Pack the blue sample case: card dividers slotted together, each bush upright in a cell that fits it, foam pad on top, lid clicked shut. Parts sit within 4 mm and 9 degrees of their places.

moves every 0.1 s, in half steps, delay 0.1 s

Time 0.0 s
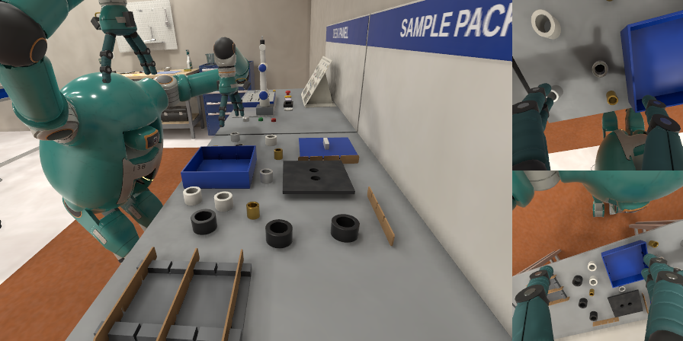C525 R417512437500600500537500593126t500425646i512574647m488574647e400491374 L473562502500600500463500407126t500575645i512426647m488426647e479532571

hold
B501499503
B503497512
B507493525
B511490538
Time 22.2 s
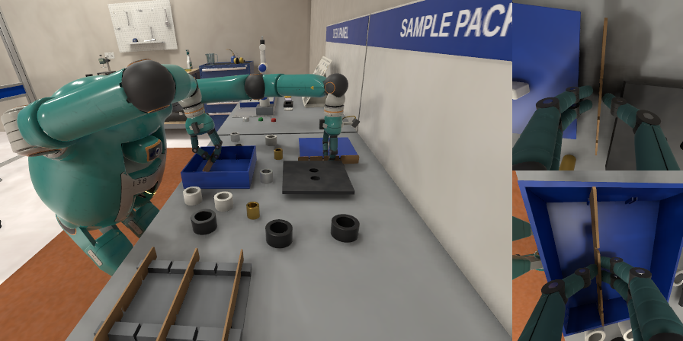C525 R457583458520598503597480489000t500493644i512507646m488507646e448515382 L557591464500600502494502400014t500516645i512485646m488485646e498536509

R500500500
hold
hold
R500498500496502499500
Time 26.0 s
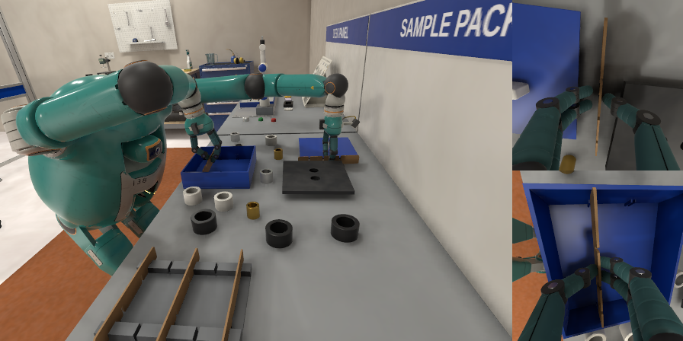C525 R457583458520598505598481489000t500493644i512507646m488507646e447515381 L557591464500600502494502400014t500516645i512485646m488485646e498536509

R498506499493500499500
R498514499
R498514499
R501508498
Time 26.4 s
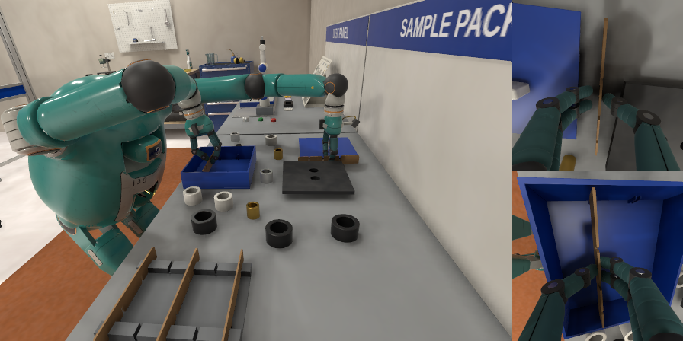C525 R457584458520598502598481490000t500493644i512507646m488507646e448515383 L557591464500600502494502400014t500516645i512485646m488485646e498536509

R503506497
R504506498
R507506498
R507508498
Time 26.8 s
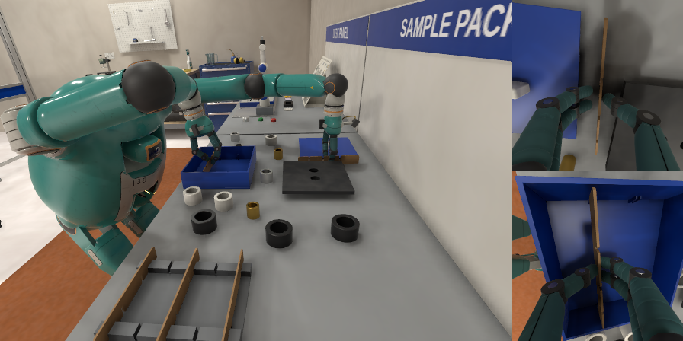C525 R457584458520598502598481490000t500493643i512507646m488507646e448515383 L557591464500600502494502400014t500516645i512485646m488485646e498536509

R507508498
hold
Rt500520489m500481490
R501508498
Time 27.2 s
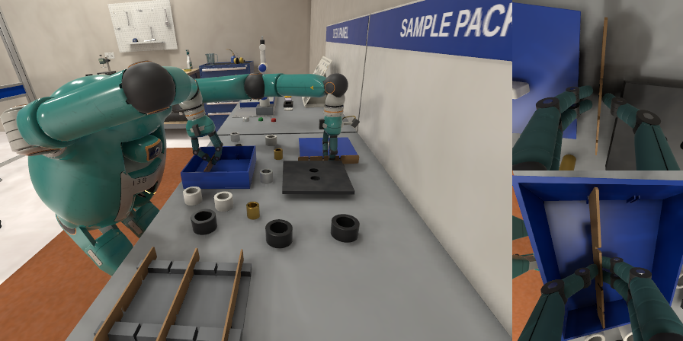C525 R458585458520598502598481489000t500494643i512507646m488507646e448516383 L557591464500600502494502400014t500516645i512485646m488485646e498536509

R498508499
R498510499
R496510499
hold
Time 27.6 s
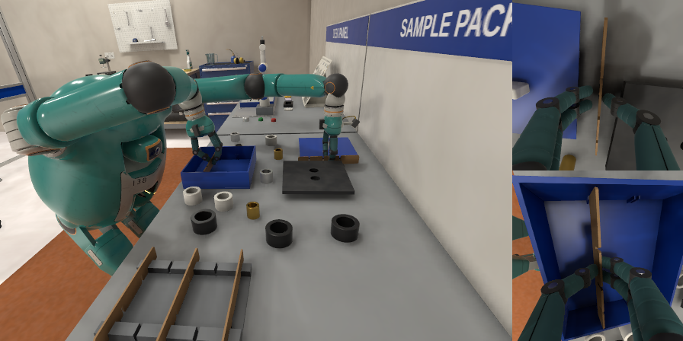C525 R458585458520598502597480489000t500494643i512507646m488507646e448515383 L557591464500600502494502400014t500516645i512485646m488485646e498536509

R498512499
R501516498
hold
Rt500521488i500481490
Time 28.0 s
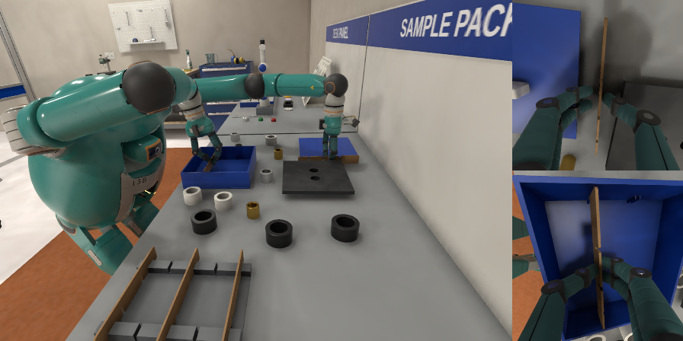C525 R458585458520598502597480489000t500494643i512507646m488507646e448516383 L557591464500600502494502400014t500516645i512485646m488485646e498536509

hold
hold
R501500498500500500500
R500488500500500497500
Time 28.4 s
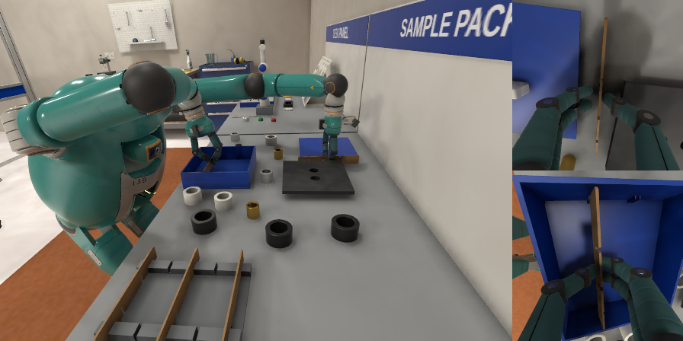C525 R458585458520598502597480489000t500494643i512507646m488507646e448516383 L557591464500600502494502400014t500516645i512485646m488485646e498536509

R497488500499500492500
R493492499500500487500
R494498500501498490500
R498500499
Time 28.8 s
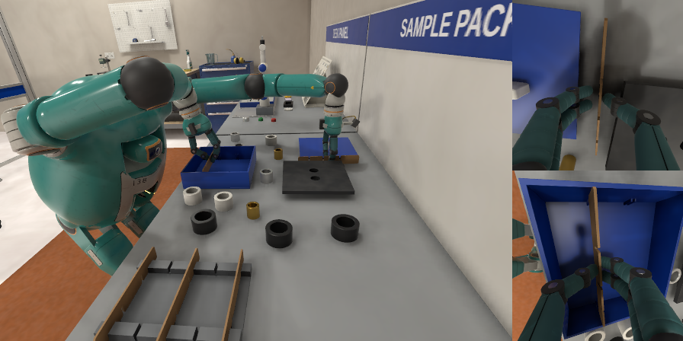C525 R457583458527596502596473490000t500494643i512507646m488507646e448513384 L557591464500600502494502400014t500516645i512485646m488485646e498536509

hold
hold
hold
R501498498497502503500
R500500497495504503500
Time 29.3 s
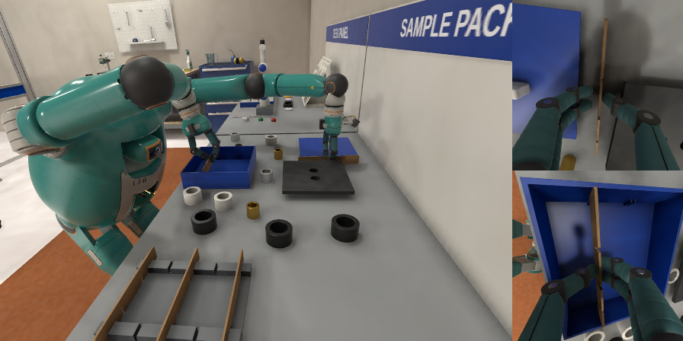C525 R457583458526596501596474490000t500494643i512507646m488507646e448513384 L557591464500600502494502400014t500516645i512485646m488485646e498536509

R498508499
R498514499
R498512499
R500508497
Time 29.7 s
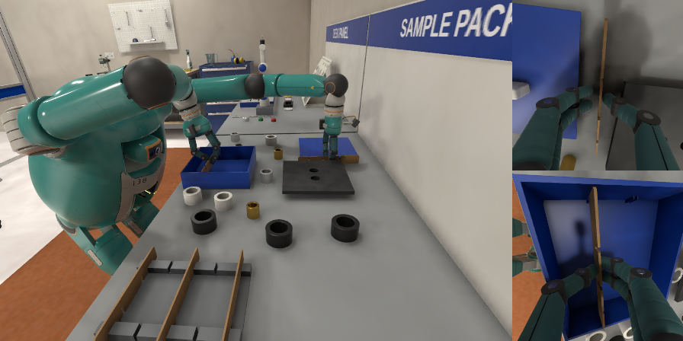C525 R457584458526597499596474489000t500494643i512507646m488507646e448514385 L557591464500600502494502400014t500516645i512485646m488485646e498536509

R501506498
R504506498
R504506498
R507508498
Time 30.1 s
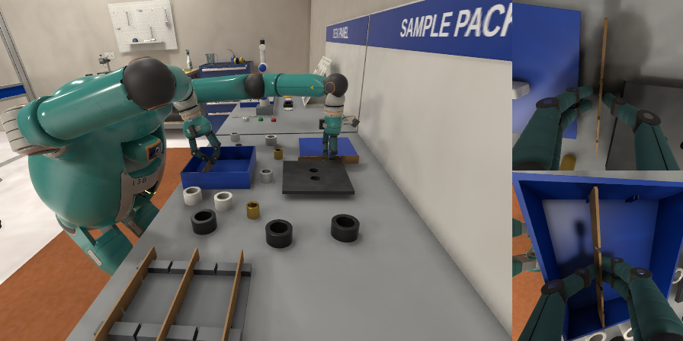C525 R457585458526597499596474489000t500494643i512507646m488507646e448514385 L557591464500600502494502400014t500516645i512485646m488485646e498536509

R507508498
R507508498
R503504497
R500502497
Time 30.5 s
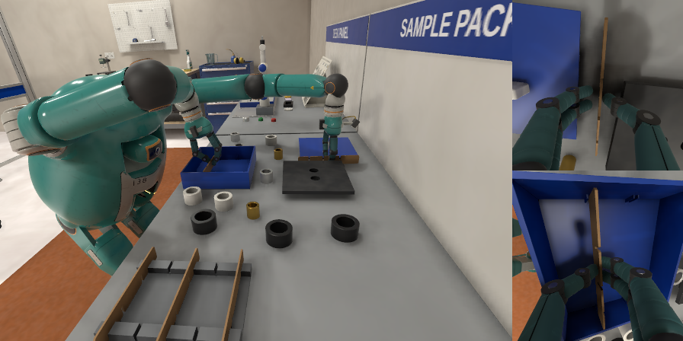C525 R458585458525597499596475489000t500494643i512507646m488507646e448515385 L557591464500600502494502400014t500516645i512485646m488485646e498536509

R497502497
hold
R496502499
R494504498
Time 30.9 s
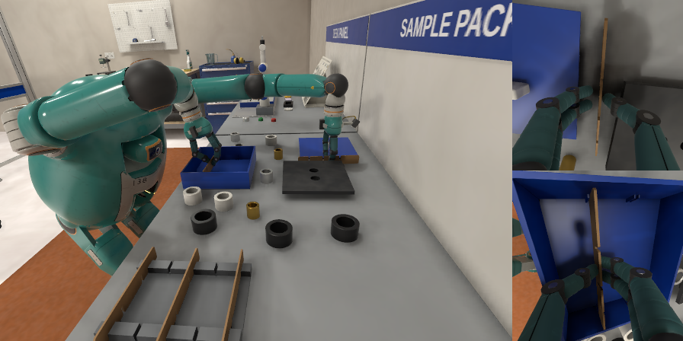C525 R457586458526597499596474489000t500494643i512507646m488508646e448515385 L557591464500600502494502400014t500516645i512485646m488485646e498536509

R497506497
R500508497
hold
R501502498
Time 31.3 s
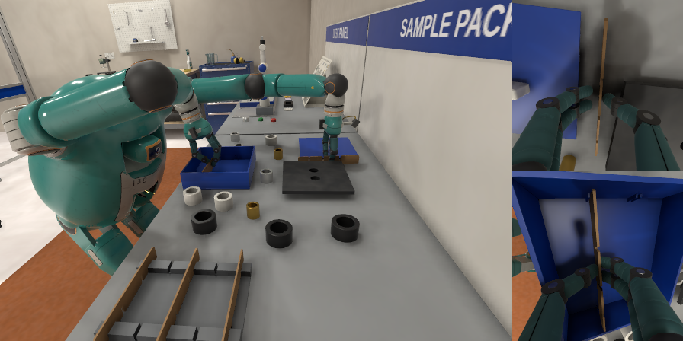C525 R457587458526597499596474489000t500494643i512507646m488507646e449515385 L557591464500600502494502400014t500516645i512485646m488485646e498536509

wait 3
R501498498
R501496498
hold
R501498498
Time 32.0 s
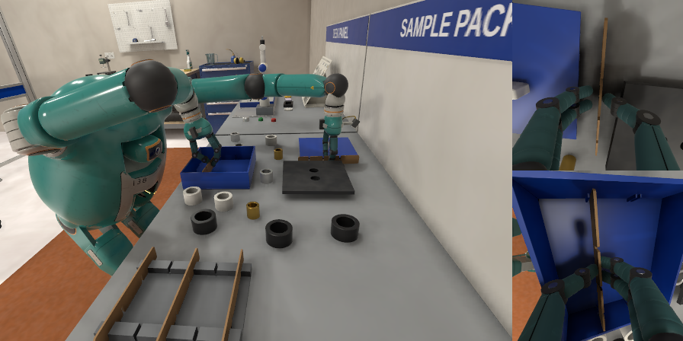C525 R457586458526597499596474489000t500494643i512507646m488507646e448515385 L557591464500600502494502400014t500516645i512485646m488485646e498536509

R501500498500498500500
hold
hold
R503498500
